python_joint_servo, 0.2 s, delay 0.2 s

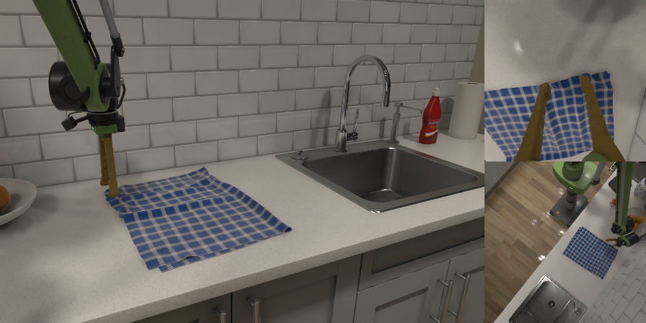R joints -66 40 136 0 90 60, 352 673 978, -1 1 -100, -11 99 1, 65. Torso joints 359. Camera 251 -263 1352, 42 85 -33, 90 -44 1
arm.servo_j([-1.146, 0.692, 2.378, -0.006, 1.562, 1.039])
arm.gripper.move(0.065)
torso.move(0.359)

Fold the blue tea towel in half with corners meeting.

arm.servo_j([-1.113, 0.647, 2.417, -0.006, 1.563, 1.006])
